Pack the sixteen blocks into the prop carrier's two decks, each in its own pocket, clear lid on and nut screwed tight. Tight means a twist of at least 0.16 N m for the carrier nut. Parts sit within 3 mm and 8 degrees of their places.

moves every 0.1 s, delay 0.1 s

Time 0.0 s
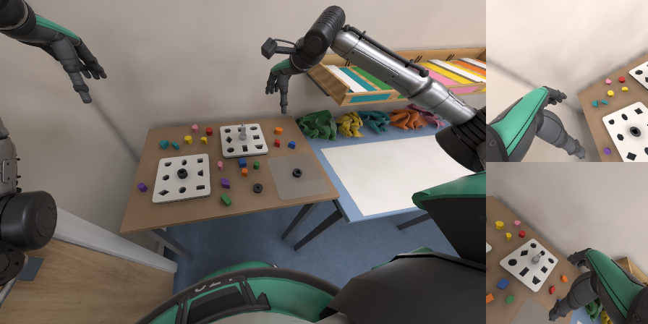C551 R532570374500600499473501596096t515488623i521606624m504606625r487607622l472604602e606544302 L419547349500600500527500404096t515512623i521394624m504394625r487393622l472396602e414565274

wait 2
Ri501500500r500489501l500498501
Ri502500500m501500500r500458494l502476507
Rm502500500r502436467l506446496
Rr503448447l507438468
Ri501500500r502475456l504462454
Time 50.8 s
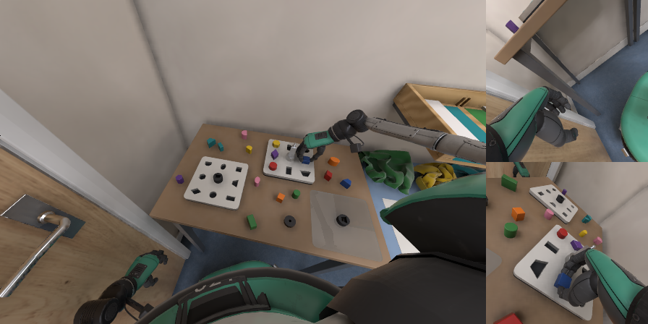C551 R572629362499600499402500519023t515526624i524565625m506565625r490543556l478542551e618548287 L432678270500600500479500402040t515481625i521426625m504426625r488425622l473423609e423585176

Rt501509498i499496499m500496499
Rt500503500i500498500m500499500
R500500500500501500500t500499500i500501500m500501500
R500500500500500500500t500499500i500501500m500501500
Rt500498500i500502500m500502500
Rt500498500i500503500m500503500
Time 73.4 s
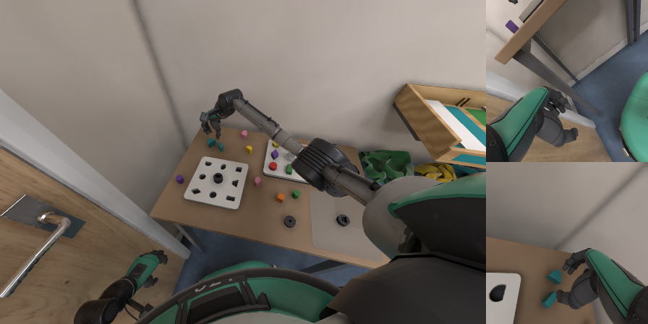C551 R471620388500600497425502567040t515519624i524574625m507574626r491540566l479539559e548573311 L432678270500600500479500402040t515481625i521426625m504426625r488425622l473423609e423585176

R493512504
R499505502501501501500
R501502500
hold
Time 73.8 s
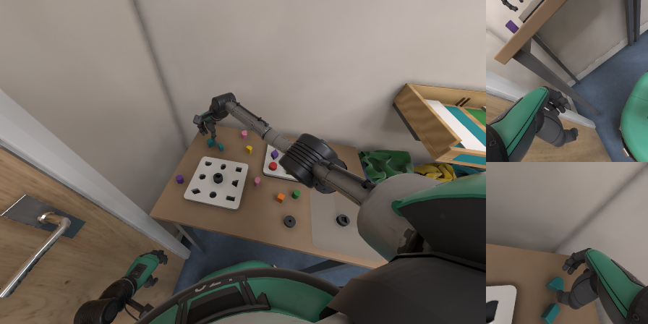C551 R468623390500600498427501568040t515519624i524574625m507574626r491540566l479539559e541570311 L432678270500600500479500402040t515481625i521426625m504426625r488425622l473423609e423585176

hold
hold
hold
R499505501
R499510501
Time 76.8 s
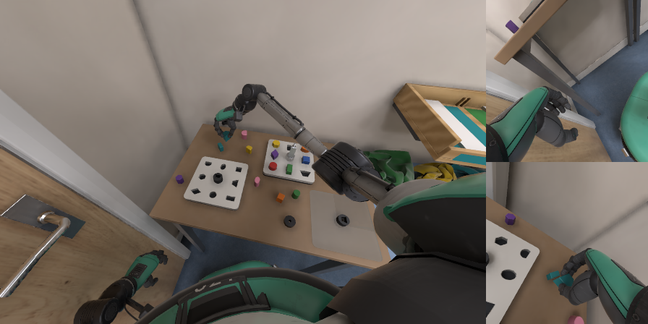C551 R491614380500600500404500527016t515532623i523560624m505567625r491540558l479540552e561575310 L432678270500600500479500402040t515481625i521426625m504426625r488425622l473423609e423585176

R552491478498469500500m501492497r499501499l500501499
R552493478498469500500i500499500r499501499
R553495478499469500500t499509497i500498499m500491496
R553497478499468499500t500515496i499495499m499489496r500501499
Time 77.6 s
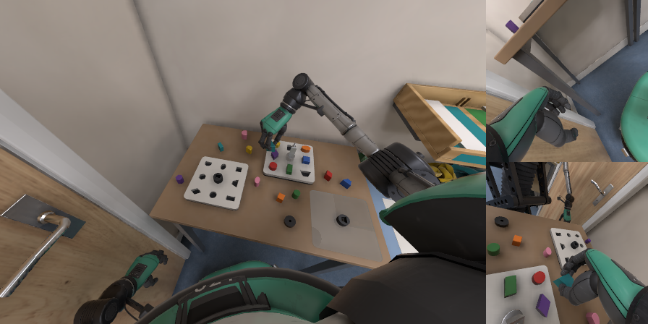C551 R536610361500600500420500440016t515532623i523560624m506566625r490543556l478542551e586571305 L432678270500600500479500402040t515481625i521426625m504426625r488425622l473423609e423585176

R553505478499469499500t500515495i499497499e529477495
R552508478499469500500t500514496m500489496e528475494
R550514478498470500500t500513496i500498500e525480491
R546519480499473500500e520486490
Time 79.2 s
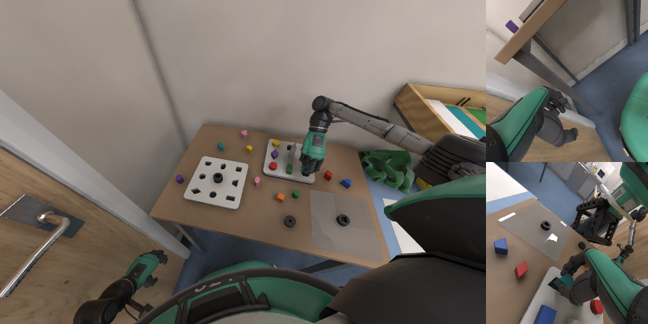C551 R570623346501600499477499403016t514531624i523560624m506566625r490543556l478542551e604558299 L432678270500600500479500402040t515481625i521426625m504426625r488425622l473423609e423585176

R500499500500499500500t499506499i500501501m501493498
R501499500499495500500t499506499m501494498
R501500500499491501500t499505498i500501500
R501500501499489501500t499504499m500495498r500500501
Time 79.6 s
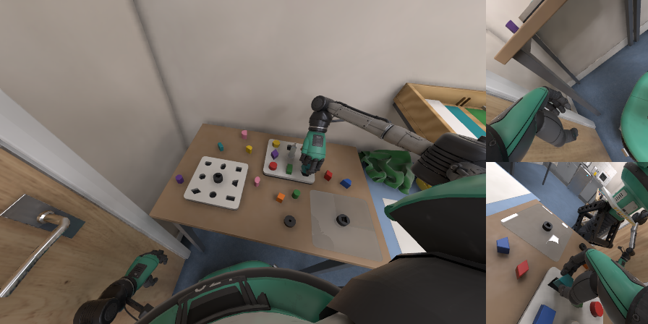C551 R570623346500600498482498402019t514530624i523561625m507566625r490543556l478542551e604558300 L432678270500600500479500402040t515481625i521426625m504426625r488425622l473423609e423585176

R502500501498488500500t500503499i501502500m499496499r500499502l500499501
R502500500498489500500t500504499i500499500m499494498r500499503l501499502e496495506
R501500500499490500500t501509498i499496500m499493498r500499501
R501499501500493500500t501510497i499495499m500492497r500500499l500501500
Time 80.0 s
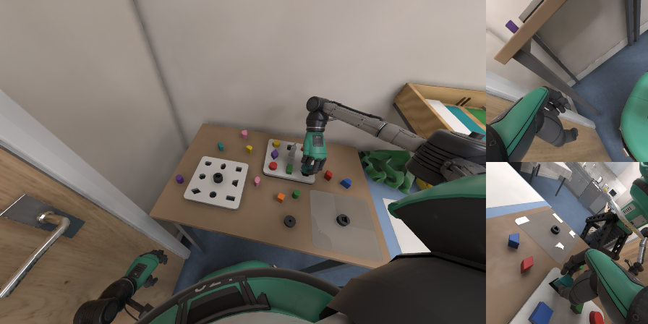C551 R571623346500600496499496400020t514529624i524562625m506566625r490542558l478541552e602557302 L432678270500600500479500402040t515481625i521426625m504426625r488425622l473423609e423585176

Rr500501498l500501499
Rt500508498i500498499m500494498
Rt500507499i500499500l500500499
Rt500505499i500501500
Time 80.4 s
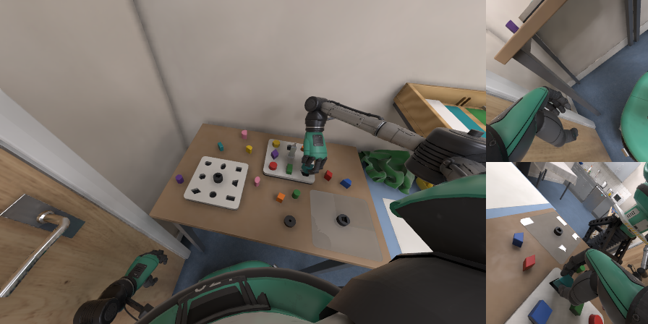C551 R571622347500600496503496400018t514530624i523560625m506566625r490543557l478542552e602557302 L432678270500600500479500402040t515481625i521426625m504426625r488425622l473423609e423585176

Rm500495498r500499501l500499501
Rt500504499m500496499r500499502l501499502
hold
Rm500495499r500499502l501500502
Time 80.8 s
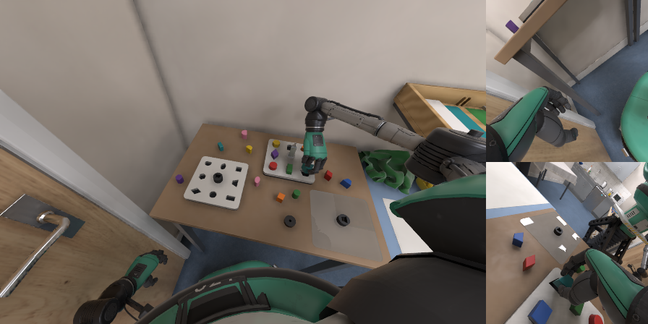C551 R571622347500600496503496400019t514529624i523561625m506566625r490542558l478541553e602557302 L432678270500600500479500402040t515481625i521426625m504426625r488425622l473423609e423585176

hold
R500500499
R500503499500502500500
R500505499501504500500
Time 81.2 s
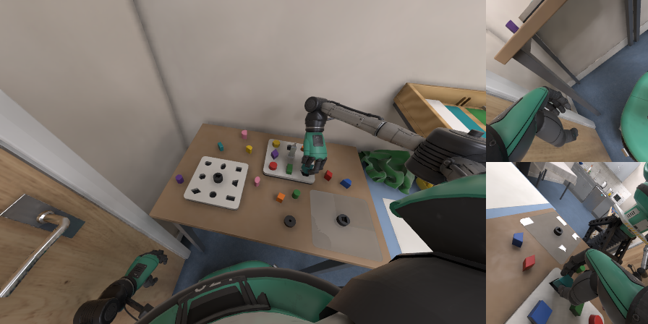C551 R571623346500600496503496400019t514529624i523561625m506566626r490541560l479541554e602557302 L432678270500600500479500402040t515481625i521426625m504426625r488425622l473423609e423585176

R500507499
R500507500
R500507500500501500500t501504499m500496498r500500501l500499501
R500507500
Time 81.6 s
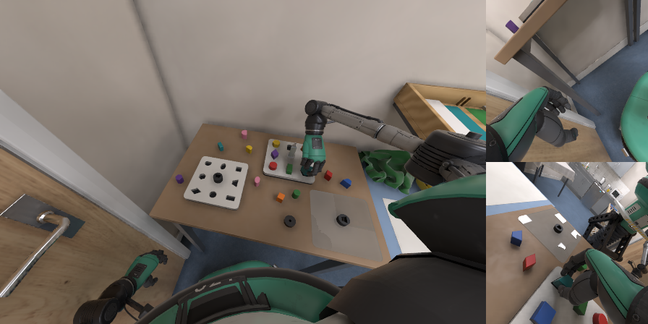C551 R571626346500600496499496400019t514529624i523561625m506566626r490541560l479541554e602558302 L432678270500600500479500402040t515481625i521426625m504426625r488425622l473423609e423585176

R500507500
R500506500t500506499i500499500m500495499
R500504500t500509498i500498499m499494498r500501499l500501499
Rt500510498r500501498l500501498
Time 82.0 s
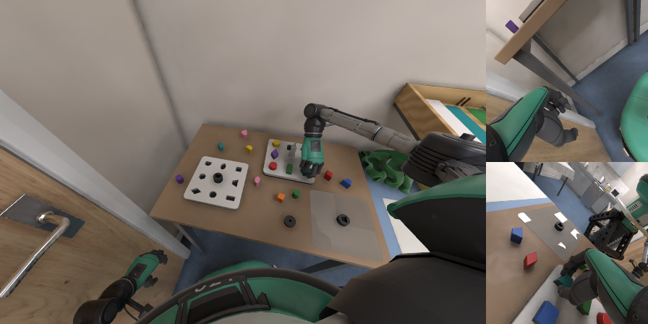C551 R571629346500600496499496400019t515529624i523561625m507565626r490541561l478540555e601559302 L432678270500600500479500402040t515481625i521426625m504426625r488425622l473423609e423585176

Rt500508498r500500497
Rt499507498i500499500m500495498r499501497l500501498
Rt499506498
Rt499506499
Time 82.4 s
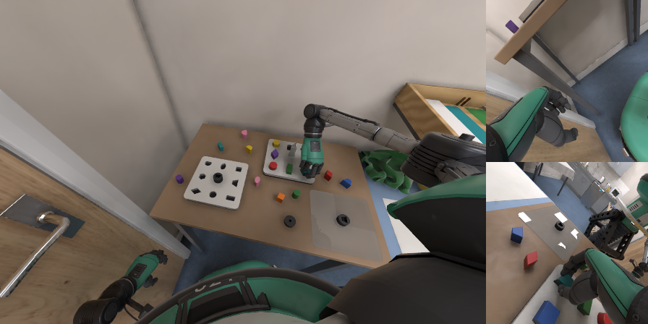C551 R571629346500600497499497400018t515530624i524560624m506566626r490542557l478541553e601559302 L432678270500600500479500402040t515481625i521426625m504426625r488425622l473423609e423585176

Rt500504499m500496498
Rt500502500i499500500m500499500
R500500500500501500500t501500500i500501500m500501500
R500500499500500500500t500499500i500502500m500501500
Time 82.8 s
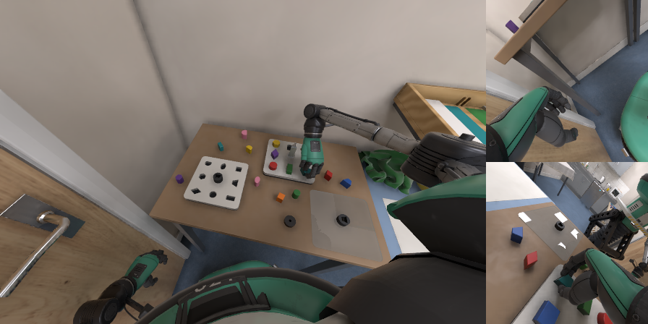C551 R571629346500600497499497400019t515529624i523560624m506566626r490543557l478542552e601559302 L432678270500600500479500402040t515481625i521426625m504426625r488425622l473423609e423585176

Rt500498500i501503500m500502500
Rt500498500i500503500m500503500
R500498500t500495500i500507500m500505500r500499501l500499501
R499488501500501500500t500490500i500513501m500510500r500500502l500500503
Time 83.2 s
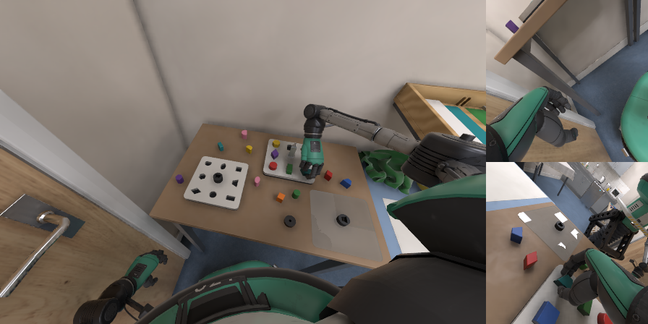C551 R571629346500600497499497400024t515527625i524563624m506569626r490543557l478542552e601559302 L432678270500600500479500402040t515481625i521426625m504426625r488425622l473423609e423585176

R495479501500504500500t500490500i500513501r501497504l501498505
R483479503500514501500r500498506l500499503
R470484505501525502500i500504500r500499505l500500502
R463489507501532503500r500500504l500500502e500499500
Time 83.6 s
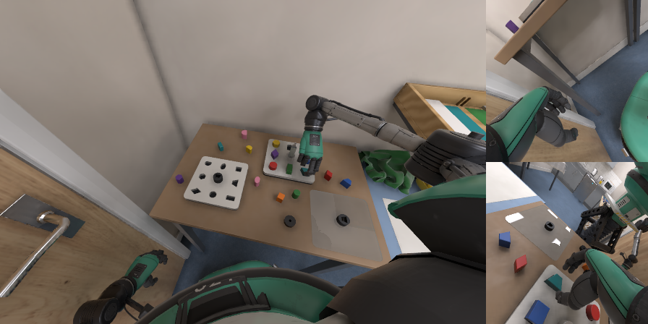C551 R565621347499600497484497401045t515517625i524577625m506578626r490540562l478540556e602558302 L432678270500600500479500402040t515481625i521426625m504426625r488425622l473423609e423585176

R461492508501535503500
R461493509502536503500r500500502
R462495510503536503500l501500501
R464495512503536503500
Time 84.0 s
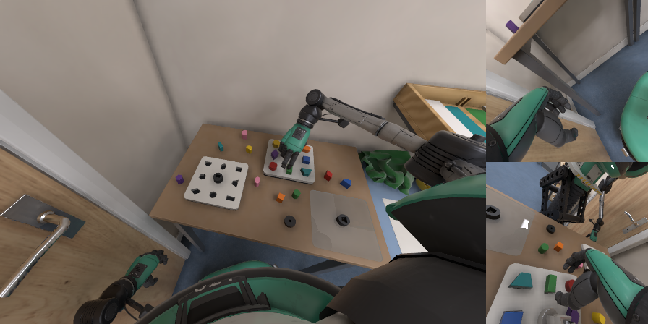C551 R549618351496600501438498422047t515516625i524578625m506578626r490540565l478540558e602558301 L432678270500600500479500402040t515481625i521426625m504426625r488425622l473423609e423585176

R465497513503536503500l501499501
R466498515504536503500
R468498518504536502500e506498495
R470498520504536501500
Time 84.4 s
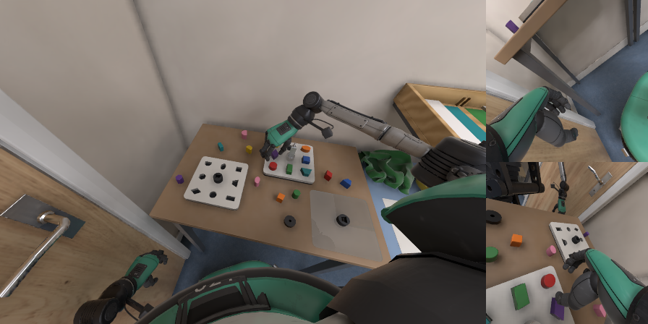C551 R534617357496600508406499465047t515516625i524578625m506578626r490540566l479539559e605559298 L432678270500600500479500402040t515481625i521426625m504426625r488425622l473423609e423585176

R472498522505536501500
R474499524505536501500
R476500526504536500500
R477500529504535499500
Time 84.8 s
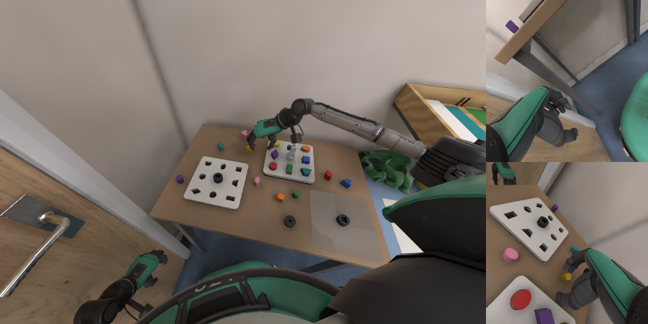C551 R523617368503599513402500518047t515516625i524578625m506578626r490540566l479539559e604559299 L432678270500600500479500402040t515481625i521426625m504426625r488425622l473423609e423585176

R479500532504535499500
R481501534504536498500
R483501535504536498500
R485502537504536497500
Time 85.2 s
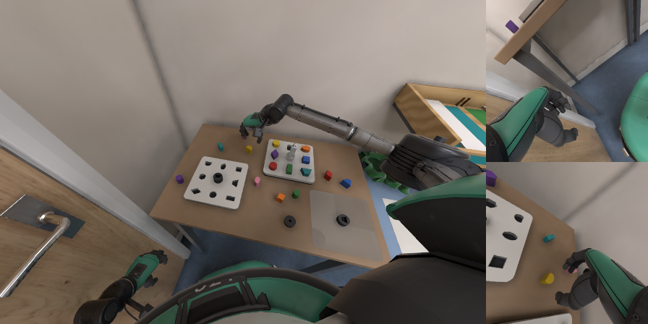C551 R515617381513598513424501565047t515516625i524578625m506578626r490540566l479539559e594563305 L432678270500600500479500402040t515481625i521426625m504426625r488425622l473423609e423585176

R486503539504536496500
R487506540503535496500
R489508537502532497500e441497516
R493510526502523497500
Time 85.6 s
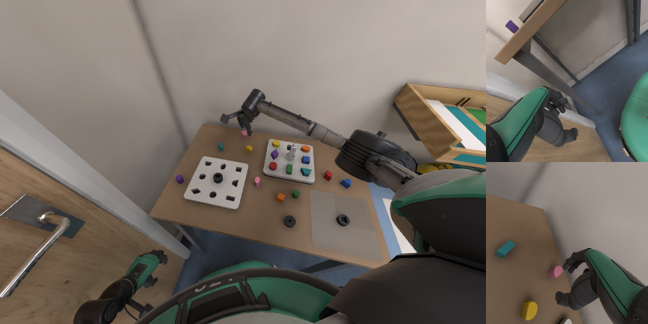C551 R509620398522597506467502594047t515516625i524578625m506578626r490540566l479539559e573567313 L432678270500600500479500402040t515481625i521426625m504426625r488425622l473423609e423585176

R497511515502513497500
R499508507502506498500
R500503503501502499500
hold
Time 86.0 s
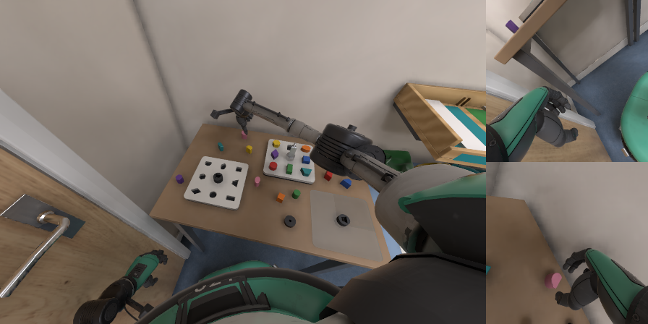C551 R508623403525597503485501599047t515516625i524578625m506578626r490540566l479539559e558565315 L432678270500600500479500402040t515481625i521426625m504426625r488425622l473423609e423585176

hold
hold
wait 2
R500505501t500498500i500502500m500502500
R499510501
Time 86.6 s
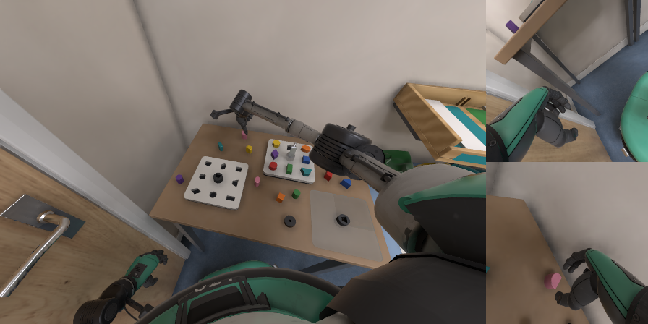C551 R508623404526597503485501599047t515516625i524578625m506578626r490540566l479539559e557565316 L432678270500600500479500402040t515481625i521426625m504426625r488425622l473423609e423585176

R499513501t500498500i500502500
R499514501
R500512500
R500509499
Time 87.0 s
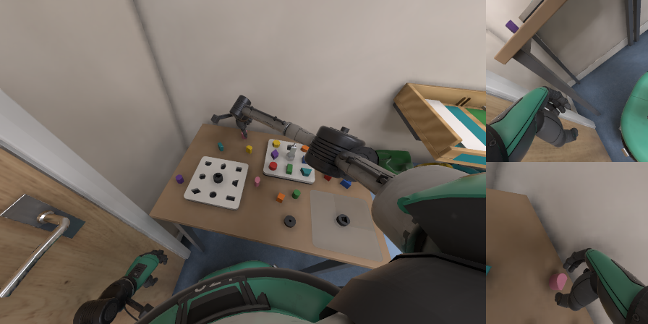C551 R508629404526597503485501599051t515514625i524580625m506580626r490540566l479539559e555566315 L432678270500600500479500402040t515481625i521426625m504426625r488425622l473423609e423585176

hold
R500502500
hold
hold
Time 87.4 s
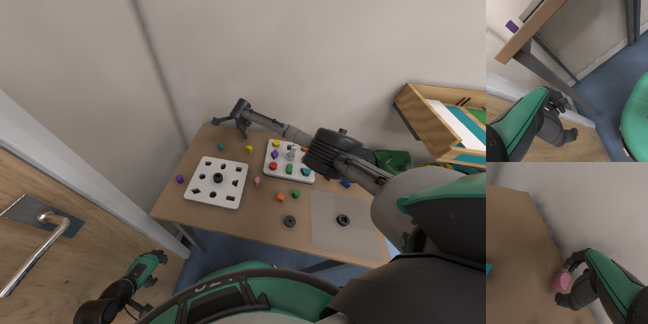C551 R508631404526597503485501599051t515514625i524580625m506580626r490540566l479539559e554567315 L432678270500600500479500402040t515481625i521426625m504426625r488425622l473423609e423585176

hold
R500499500500501500500t500506500i500494500m500494500
Rt500512500i500489500m500488500
Rt500505500i500495500m500494500
R500500500500499500500t501512498i499495499m500494498r500500499l500500499
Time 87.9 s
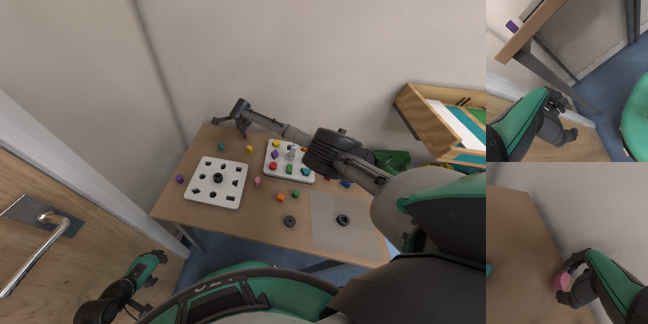C551 R508631404526597503486501599036t515521625i524572625m506572626r490540566l479539559e554567315 L432678270500600500479500402040t515481625i521426625m504426625r488425622l473423609e423585176

Rt500501500i500498500m500497500r500500501l500500501
Rt500503500i500496500m500496500r500500501l500500501
Rt501514497i500493499m500491498r500500499l500500499
Rt503532488i498486496m500484493r500500497l501500497
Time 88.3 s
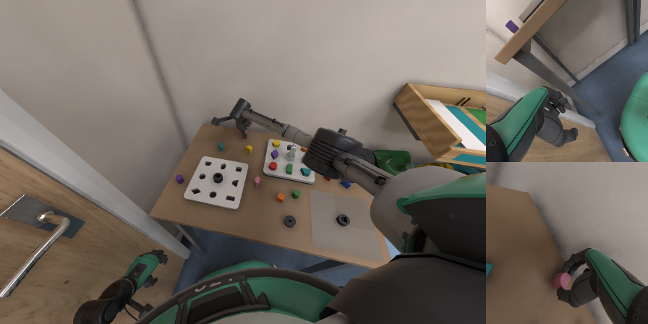C551 R508631404526597503485501599031t515523625i524569625m506570626r490540567l479539560e554567315 L432678270500600500479500402040t515481625i521426625m504426625r488425622l473423609e423585176

R500499500500499500500t504539483i498483494m499481491
R501497500500498500500t503533486i498485495m499483492r500500497l501501497
R501490499500493500500t502528490i498486496m500483494r500500497
R501486499500487500500t501519495i498491498m501487496r500500497l500500498
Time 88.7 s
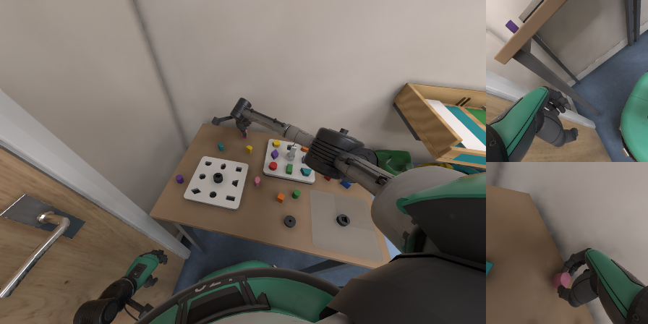C551 R508630404526597504482501598026t516527624i524567625m505570625r490540563l479540556e555567314 L432678270500600500479500402040t515481625i521426625m504426625r488425622l473423609e423585176

R501488499500478500500t500516496i499493499m501489497r500500497l500500498
R501492499500470501500t500512497i499495499m500491497r500500497l500500498
R502495499500466501500t499510498i499497500m500492498l500501498
R502497500500466500500t500508498m500493498r500501497l500501498
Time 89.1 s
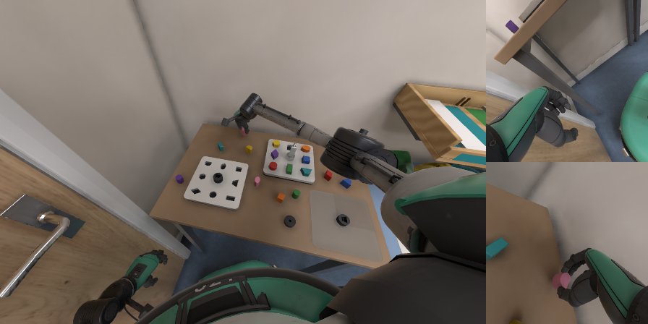C551 R508626404522597513448501586028t515526624i524567625m506570626r490540560l479540554e564567314 L432678270500600500479500402040t515481625i521426625m504426625r488425622l473423609e423585176

R502498500500466500500t500510498m500492498l500501498
R502499500500466501500i499497499
R502500500499466501500r500501499l500501499
R503502500499469501500
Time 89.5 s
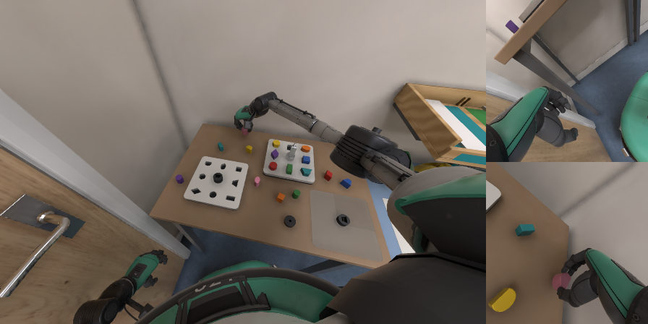C551 R508625404513597522413501549028t515525624i524567625m506570626r490541557l478541552e570565314 L432678270500600500479500402040t515481625i521426625m504426625r488425622l473423609e423585176

R501506500500476501500
R501509500500485500500t500512497r499501499
R500507499500493500500i500496499m501492497
R500503499500497500500t500510497i500497499m501493497r499501499
